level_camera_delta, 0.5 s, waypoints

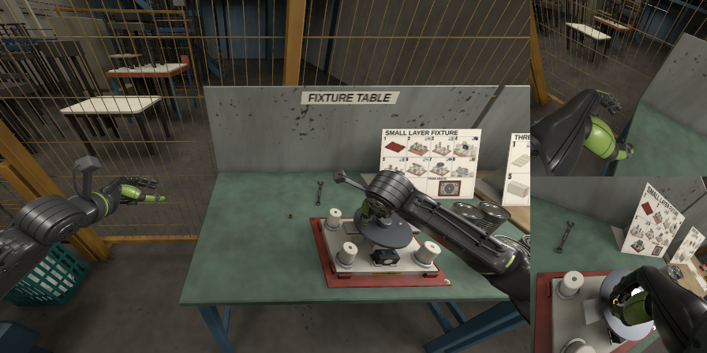R 299 443 381, 0 100 1, 64 -1 77, 6, tips 14 36 124, 24 56 125, 5 58 125, -10 40 58, -22 40 53. L -304 352 408, 61 57 55, 67 -1 -74, 63, tips 15 -8 124, 24 -86 126, 6 -86 125, -10 -40 66, -21 -39 59. Base. Camera 585, 0 60 80, 100 0 0

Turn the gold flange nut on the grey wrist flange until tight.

R502500498499400498515t501492500i500508500m500508500r500500506l500500503 L501499499500500500501t500500500i500500500m500501500r500500500l500500500 B500500500
